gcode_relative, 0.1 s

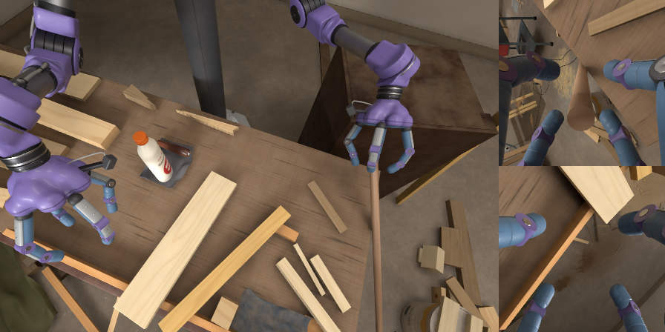R 701 -470 973, 46 -8 -88, 59 -72 37, 110, tips 0 -65 179, 65 0 179, 0 65 179, -65 -1 179. L 801 270 900, 68 -37 -63, -70 -61 -39, 72, tips 0 46 179, 46 0 179, 0 -46 179, -45 1 179. Camera 922 -193 1500, -38 19 -90, 40 92 3

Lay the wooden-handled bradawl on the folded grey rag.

T1 G91 G1 X0.0 Y0.0 Z0.0 A0.0 B0.0 C0.0 S110.6
T2 G91 G1 X-9.4 Y1.4 Z8.1 A0.0 B0.0 C0.0 S72.0
